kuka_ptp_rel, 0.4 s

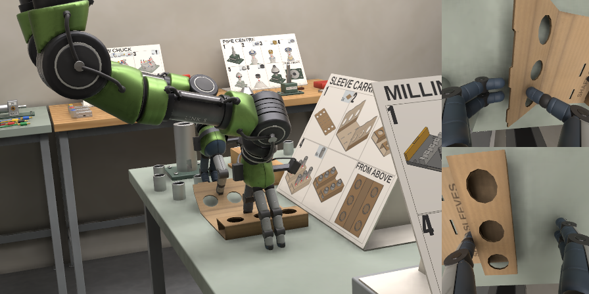R joints 2 -1 76 42 -76 83, 437 -160 865, 1 1 -100, -10 -100 -1, 126, tips 0 -75 146, 12 74 147, -12 74 147. L joints -6 5 69 49 -80 77, 451 81 874, -1 -14 -99, -11 -98 14, 31, tips 0 24 130, 12 -23 131, -12 -23 131. Torso joints 845. Base. Camera -78 -1244 1284, 37 90 -21, 92 -39 -6

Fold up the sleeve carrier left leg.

R: GRIP(116.9)
L: PTP_REL {A1 -0.51, A2 0.70, A3 -2.04, A4 -0.08, A5 1.11, A6 -0.41}
L: GRIP(30.8)
